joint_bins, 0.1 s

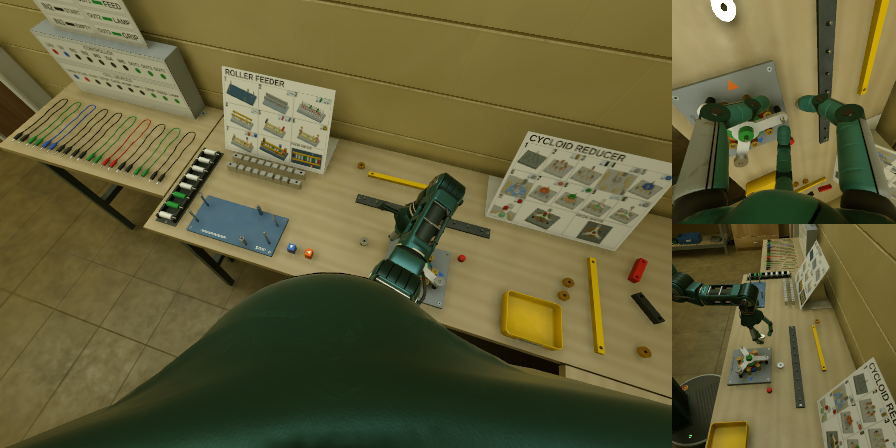R joints 37 29 67 20 -113 30, 478 -253 129, 26 -17 -95, 39 -88 26, 40, tips 0 -29 153, 25 14 153, -25 14 152. Torso joints 825. Base. Camera 95 -5 902, 48 -4 -88, -8 -100 0

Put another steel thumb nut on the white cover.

119 131 123 110 127 101 70 128 128 128 128 128 128 128 128 128 128 128 128 128
